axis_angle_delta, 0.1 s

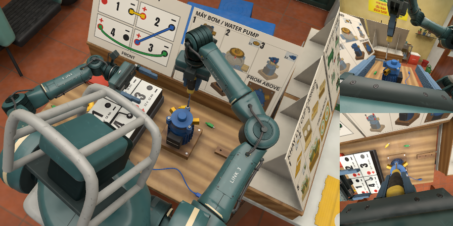R 509 -22 314, 0 1 -100, 6 -100 -1, 29. L 466 128 244, 0 -100 0, -100 0 0, 110. Base. Camera -98 -231 1163, 48 22 -85, 47 -88 3

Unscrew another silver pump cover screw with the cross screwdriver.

right position: 0.0 0.1 0.0; rotation: -0.38 0.05 0.92 1.5; gripper: 0.0
left position: 0.1 0.0 0.0; rotation: 0.93 -0.07 -0.37 0.1
